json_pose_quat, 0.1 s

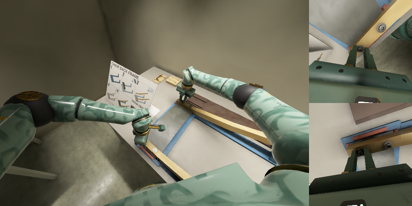R 567 -338 70, 0 0 -100, -85 -52 0, 20. L 346 -21 72, -1 0 -100, -90 45 1, 19. Base. Head -14 49. Camera 129 -19 611, 64 -16 -75, -25 -97 0
{"right": {"position": [0.567, -0.338, 0.070], "rotation": [0.001, 0.872, -0.489, -0.001], "gripper": 0.020}, "left": {"position": [0.346, -0.021, 0.072], "rotation": [0.003, 0.526, -0.850, -0.003], "gripper": 0.019}, "base": [0.000, 0.000, 0.000], "head": [-0.248, 0.851]}

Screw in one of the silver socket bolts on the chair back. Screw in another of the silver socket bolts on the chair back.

{"right": {"rotation": [0.002, 0.967, -0.255, -0.001], "gripper": 0.019}, "left": {"position": [0.346, -0.022, 0.071], "rotation": [0.001, 0.723, -0.691, -0.006]}, "head": [-0.249, 0.851]}
